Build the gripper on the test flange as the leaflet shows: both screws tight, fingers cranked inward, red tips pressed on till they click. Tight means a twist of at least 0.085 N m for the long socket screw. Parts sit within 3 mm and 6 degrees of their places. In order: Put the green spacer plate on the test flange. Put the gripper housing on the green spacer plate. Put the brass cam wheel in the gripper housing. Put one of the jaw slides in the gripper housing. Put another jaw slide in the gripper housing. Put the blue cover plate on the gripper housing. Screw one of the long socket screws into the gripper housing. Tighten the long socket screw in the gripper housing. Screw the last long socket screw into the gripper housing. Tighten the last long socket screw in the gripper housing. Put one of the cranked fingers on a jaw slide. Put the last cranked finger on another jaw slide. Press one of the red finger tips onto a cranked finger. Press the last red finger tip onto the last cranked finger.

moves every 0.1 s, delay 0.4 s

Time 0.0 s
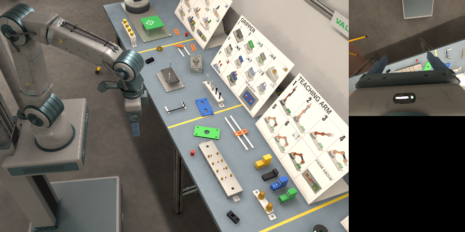C547 R468706434499600500490500599110e387635467

hold
B503500504
B509500515
B518501531
B527501547
R502500502 B535502558
B540502567
B544503573
B545503575
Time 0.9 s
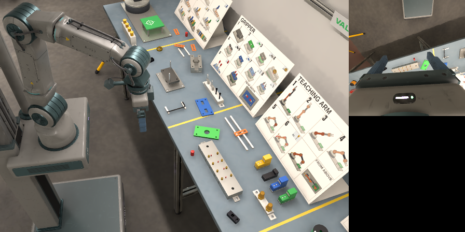C547 R475706441499600500484500599110e391635468

B544503574
B541503568
R499500500 B537502560
B530502549
R499500499 B522501536
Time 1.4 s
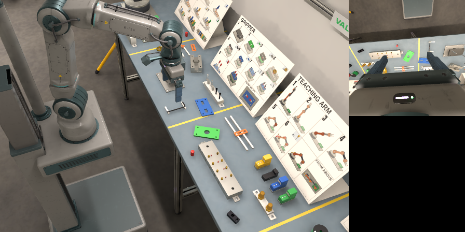C547 R500706475499600499460500591110e411635480

B513501521
R499499498
hold
hold
R500500500
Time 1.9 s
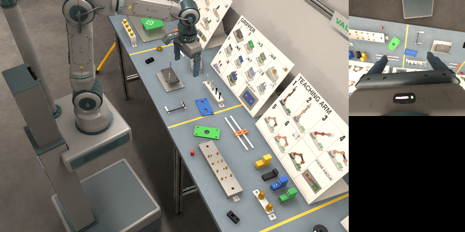C547 R513706505499600499443500582110e425635494

hold
hold
R504505497500502500500
R510513494500505500500
R516531490500511500500
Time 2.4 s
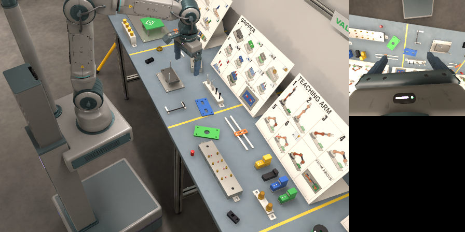C547 R513706505499600499443500582110e426635494

R520546487500516500462
R522555485500520500500
R523557485500522499500
R522558485500523499500
R522558485501524499500
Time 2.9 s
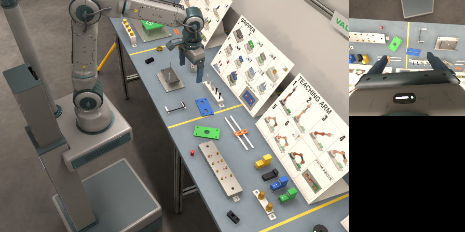C547 R517715502499600499452500588110e430636495

R523558484501523499500
R523557484500522499500
R520553487500519499500
R515548490500515499500
R509538493500510499500
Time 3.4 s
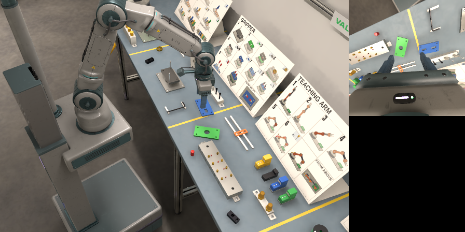C547 R529746494499600500492500600072e451641496

R505527497500505500500
R502514499500502500500
hold
hold
hold
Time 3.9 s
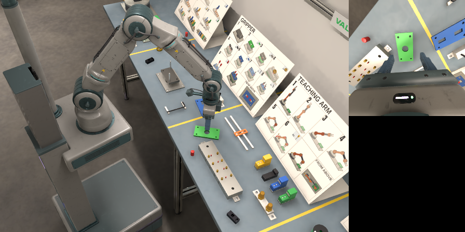C547 R537771488500600500519500598072e471652497

R499508499
R497516498
R497522497
R497524497
R498521498
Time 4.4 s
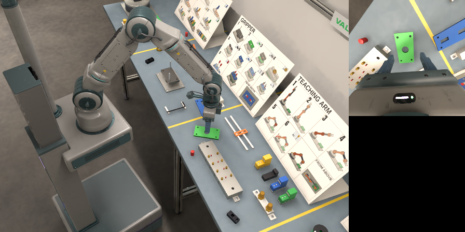C547 R537773488500600500520500598072e473654497

R500515500
R500508500
R500504500
hold
hold
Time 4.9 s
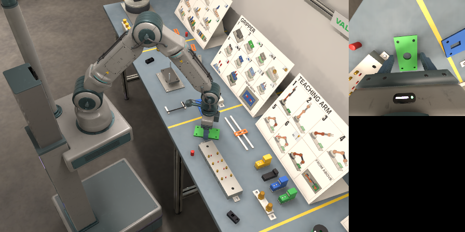C547 R536784487500600500520500598072e478658496

R500500500500500500460
R500500500500500500460
R500500500500500500460
R500500500500500500490
R500500500500500500490
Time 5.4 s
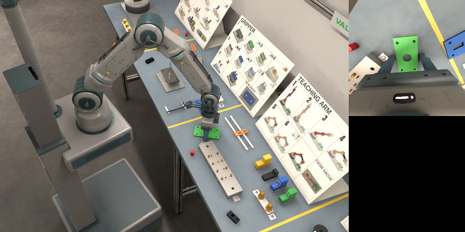C547 R536786487500600500520500598067e480660496

R500500500500500500490
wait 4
R500493500
R500485500
R500474500
R499466503500498500500
R494459513500491500500
R487458525499483500500
R480468540499474500500
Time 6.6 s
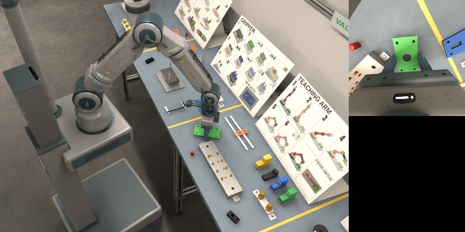C547 R536783487500600501520499598057e478658496

R475483551500467500500
R474492555500463500500
R473495555500460500500
R473496555500459501500
R474496554500458501500
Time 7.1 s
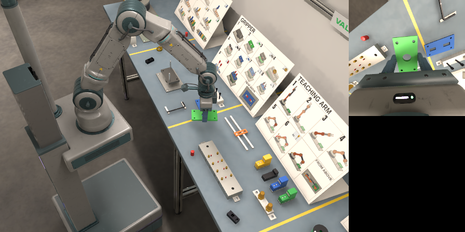C547 R531764497501600500497500600057e464648499

R474496554500458500500
R474496553500458500500
R473496554500458500500
R474496555500459500500
R473496555501460500500
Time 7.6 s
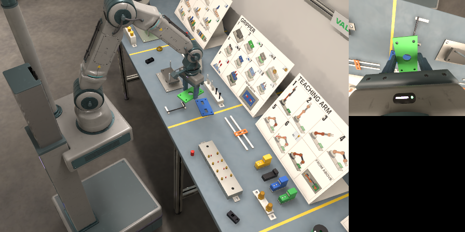C547 R518761526500600500431500572057e455644504

R473496555501463500500
R475497551500468500500
R478499545500474500500
R484504532500482500500
R490508520501490500500
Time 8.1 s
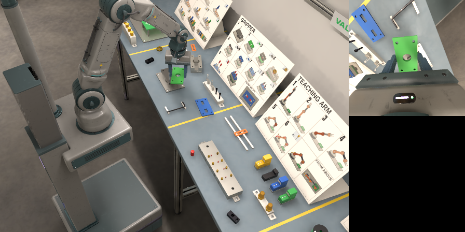C547 R504759555500600500400500504057e452644511

R496507509501496501500
hold
R500500499500500500500
hold
hold
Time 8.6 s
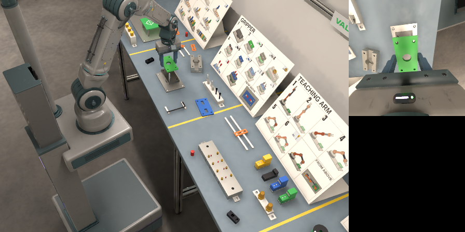C547 R494760575500600500407500463057e454647518

R502500498
R503501497
R504501496
R504501496
R504501496
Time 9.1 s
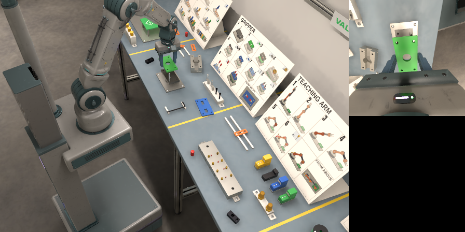C547 R494761576500600500408500462057e455647519

R503502496
R502502497
R501503499
R500504500
R500504500
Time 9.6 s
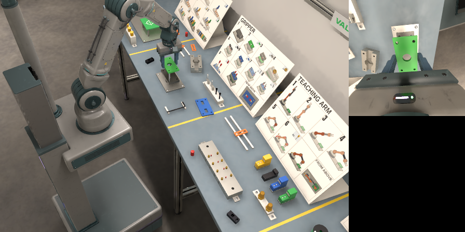C547 R496761574500600500408500462057e456647518

R500504500
R500504500
hold
hold
hold
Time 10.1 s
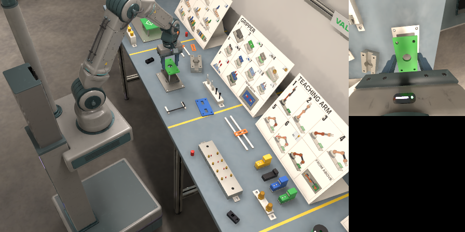C547 R496763574500600500408500462057e457648518

R500507499
R500515499
R500520500
R500519500
R500516500
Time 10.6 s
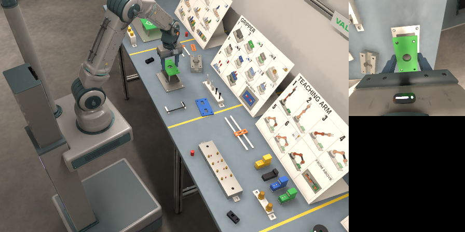C547 R496764574500600500408500462057e457648519

R500512499
R500507500
R500504500500500500510
hold
hold
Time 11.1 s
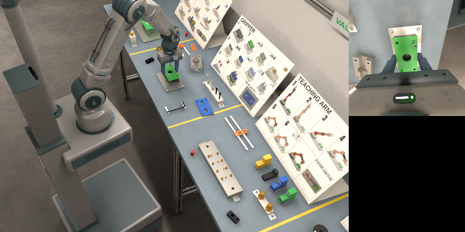C547 R496773574500600500408500462057e461651522

hold
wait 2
R500492500
R500482500
R500470499
R503465502500501500500
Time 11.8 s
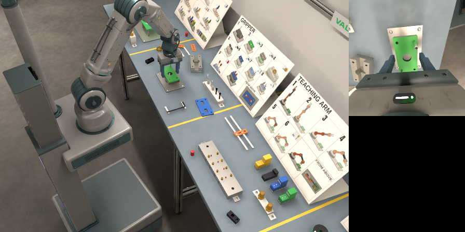C547 R496775574500600500408500462067e462652523

R517473515500505500500
R532486529500509500505
R541499537499513501500
R544505539500515500500
R544508539500516500500
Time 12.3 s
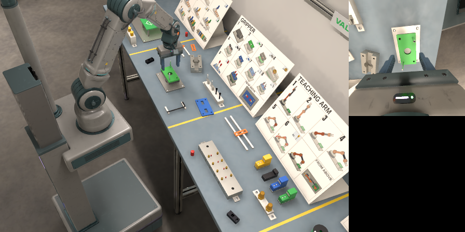C547 R497763574500600501407500463067e457648519

R543510538500516500500
R537517533500513499500
R529523526501510499500
R518524516501506499500
R508521508
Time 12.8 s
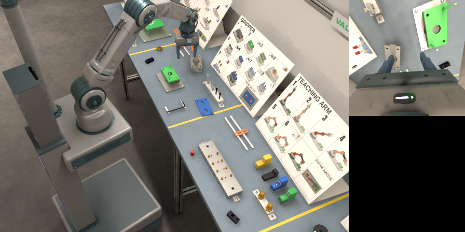C547 R519763593499600500401499488072e469661531

R501512502
R500504500
R500501500500501500500
hold
R500500499
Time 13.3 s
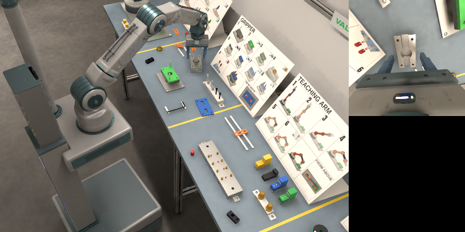C547 R530774603500600500400500500072e478677542

R501501499
R501509500
R501518501
R501521501
R501517500
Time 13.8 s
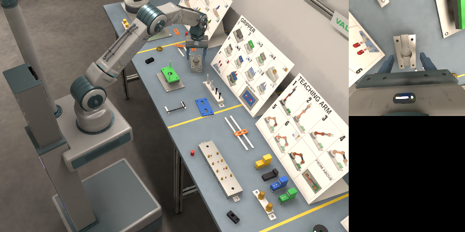C547 R530774603500600500400500501072e478678542

R500511500
R500505500
hold
hold
R500500500500500500460
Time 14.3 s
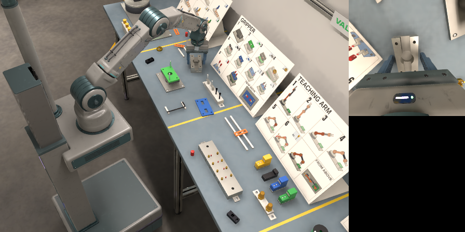C547 R530783603500600500400500501072e480682544

R500500500500500500460
R500500500500500500460
R500500500500500500490
R500500500500500500490
R500500500500500500490
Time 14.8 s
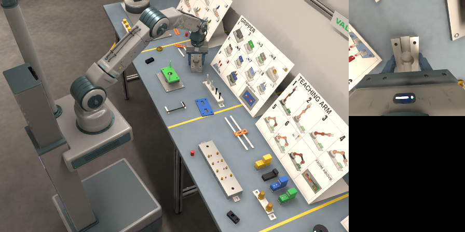C547 R530783603500600500400500501057e480682544

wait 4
R500486500
R498471499500499500500
R493454495500497500500
R485447488500494500500
R473453479500489500500
R460466469500486500500
R452479464500484500500
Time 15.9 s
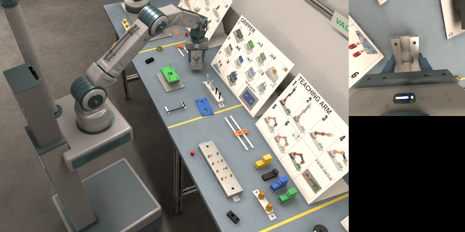C547 R530776603500600500400500500058e479679543

R450485462500484500500
R453490464499485501500
R459493468499488501500
R470500476500492500500
R481506484500495500500
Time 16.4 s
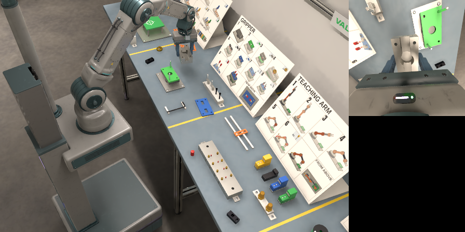C547 R511758589501600501403501477058e466658529

R491505493
R497502498
hold
hold
hold
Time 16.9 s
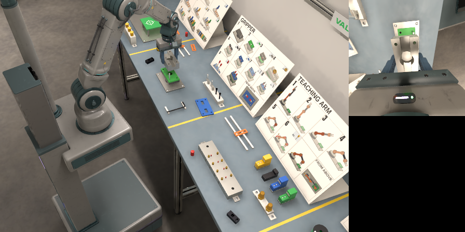C547 R495757577500600500408500461058e454646518

R501499498
R502500496
R502500495
R502500495
R501500494
R501501494
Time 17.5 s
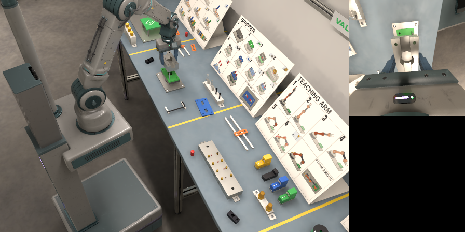C547 R495758576500600500408500461058e454646518

R501502497
R501502499
R500502500
R499503500
R500503500
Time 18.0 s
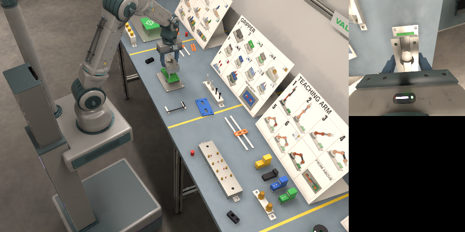C547 R496759573500600500408500461058e454646517

R500499500 B500500500
hold
hold
hold
hold
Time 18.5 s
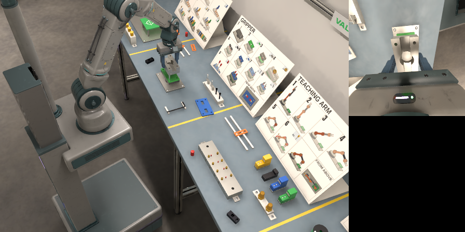C547 R496761574500600500408500462058e455647518

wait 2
R499497500
R499496500
R499498500
R500501500
R500503500
R500503500
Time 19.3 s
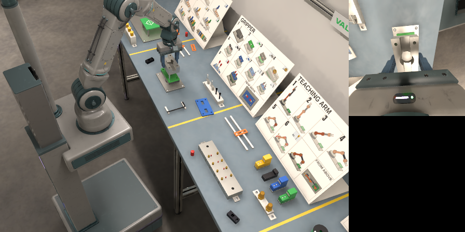C547 R496760574500600500408500461058e455646517

R499503500
hold
hold
R500500500
R500508500
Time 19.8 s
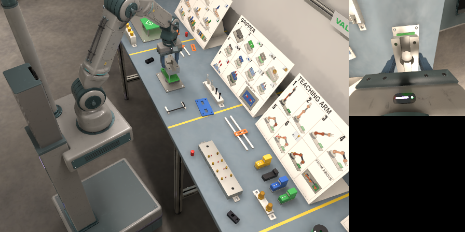C547 R496761574500600500408500462058e455647518

R500517500
R500520500
R499517500
R499509500
R500504500500500500510
R500501500500500500509
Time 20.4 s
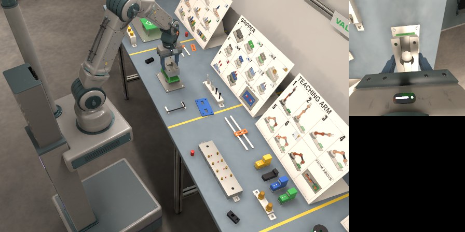C547 R496765574500600500408500462058e457648519

hold
hold
hold
hold
R499484500
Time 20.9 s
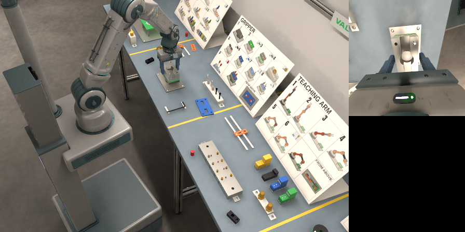C547 R496770574500600500408500462067e459650521

R499470503
R495472520500504500500
R491485540500508500460
R488496554500512501460
R486502557500514500475
R486504557500515500500
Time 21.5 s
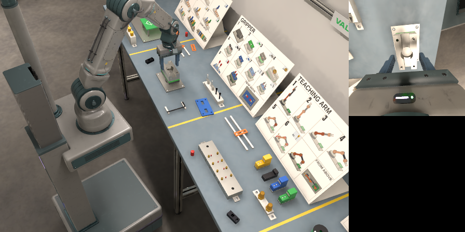C547 R495762575500600500407500462067e457648519

R486505557500515500500
R486505557501515500500
R486505557501515500500
R487507557500515500500
R487511554500514500500
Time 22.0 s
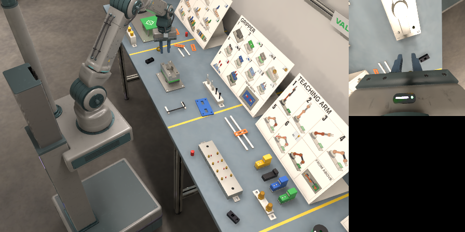C547 R489761603500600500401500485024e456654534

R490520544501511500500
R493527532501509500500
R497528518
R498522508
R500512501
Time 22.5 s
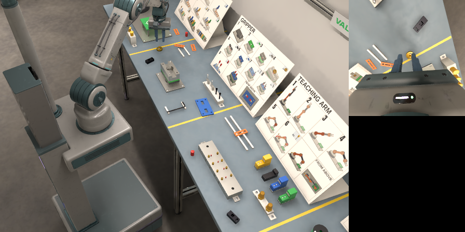C547 R482766633500600499401500512024e455669555

hold
hold
hold
R501506500
R501512500
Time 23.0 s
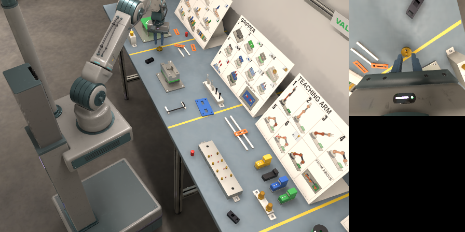C547 R481777639500600500402500518024e455680564

R501514500
R500511500
R500507500
hold
hold
R500500500500501500476
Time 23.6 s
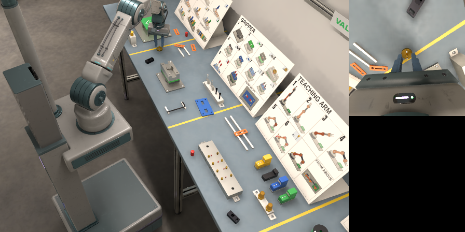C547 R481781640500600500402500517024e455682565

hold
R500500500500500500500
hold
hold
hold
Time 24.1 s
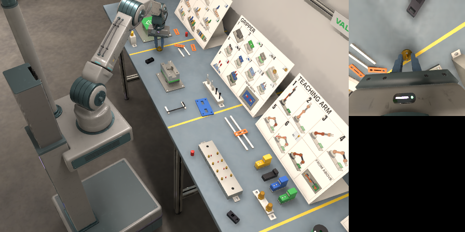C547 R481783640500600500402500518007e456683566

R500487500
R500472498
R502456492500497500500
R504451482500494500500
R508458467500490500500
R511472453500487500500
R513485444499485500500
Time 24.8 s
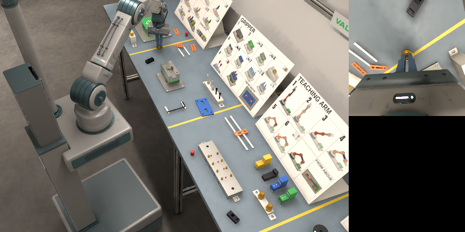C547 R481777640500600500402500518007e455680564

R514492441499484500500
R514496441499483500500
R514496441500483500500
R514496440500483500500
R513496441500484500500
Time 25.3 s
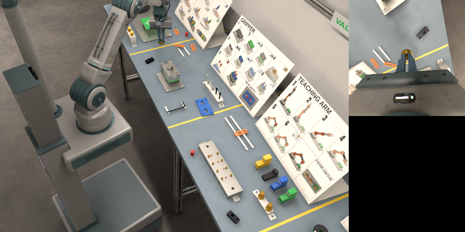C547 R485760621500600501400500499007e455662547

R512497446499487500500
R511499454499490500500
R508504467499493500500
R505509479500496500500
R502507490500498500500
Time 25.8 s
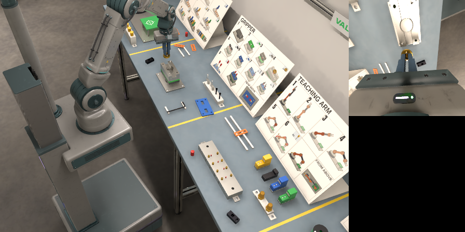C547 R492757589500600501405501468007e455649525

hold
hold
hold
hold
R500501501
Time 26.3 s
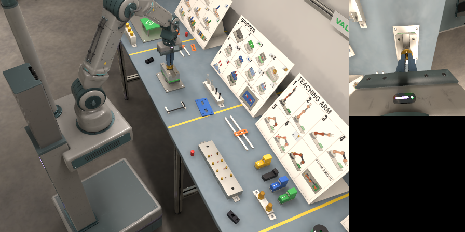C547 R496760573500600501410500457007e454646517

R500503501
R500504500
R500505499
R500505500
R500506500
R500505500
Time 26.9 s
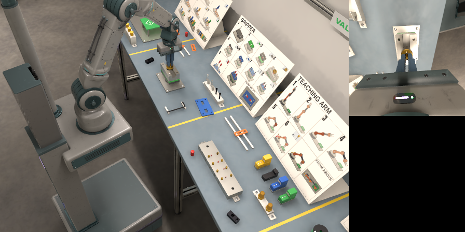C547 R496760574500600500410500457007e455647518

R500505500
R500505500
R500505500
R500505500
R500505499
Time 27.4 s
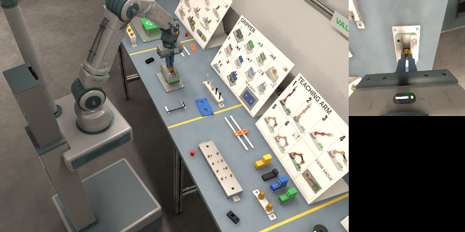C547 R496763574500600500410500457007e456647519

hold
R500501500
hold
hold
R500502500
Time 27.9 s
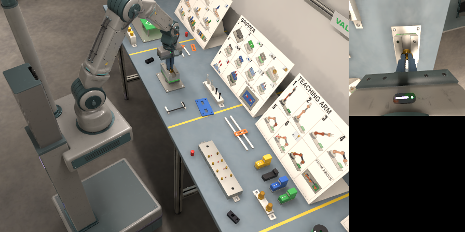C547 R496766574500600500410500457007e457648520

R500504500
R500504500
R500502499500500500510
R500500499500500500506
hold
hold
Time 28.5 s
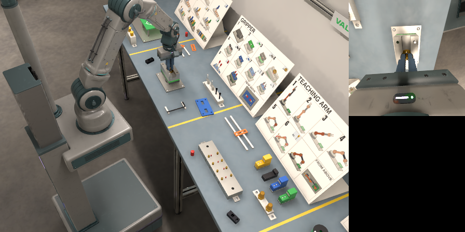C547 R496767574500600500410500457007e458649520

hold
hold
R500490500
R498480503500502500500
R488480517500512500500
R477488532500525500521
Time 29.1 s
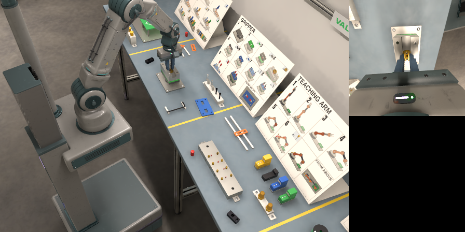C547 R496768574500600500410500457013e458649520

R471497542500534500500
R470503542500538501500
R471505541500540501500
R472506540500541500500
R471510540500541500500
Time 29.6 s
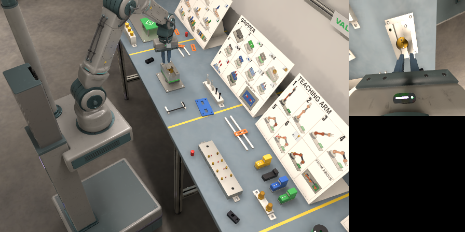C547 R490761583500600500402500481030e453647522

R472516539500540500500
R478526532500535501500
R485532523501528500500
R492530512501516500500
R497523505501506500500
